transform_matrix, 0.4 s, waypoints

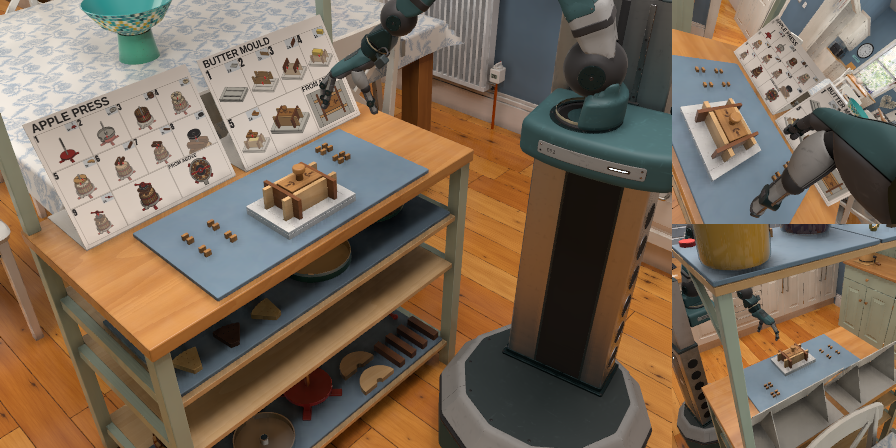R 197 -481 238, 0 1 -100, 24 -97 -1, 96, tips 15 -12 123, 21 104 125, 4 106 125. Base. Camera 1356 384 961, -63 -50 -59, -60 80 -4
matrix: 0.970 0.243 -0.002 0.197 0.243 -0.970 0.015 -0.481 0.002 -0.015 -1.000 0.238; gripper: 0.096; thumb: 0.015 -0.012 0.123; index: 0.021 0.104 0.125; middle: 0.004 0.106 0.125
base: 0.000 0.000 0.000

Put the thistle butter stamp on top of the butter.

matrix: 0.982 0.190 -0.004 0.164 0.190 -0.982 0.018 -0.462 -0.001 -0.019 -1.000 0.242; thumb: 0.015 -0.012 0.124; index: 0.021 0.106 0.125; middle: 0.004 0.105 0.125
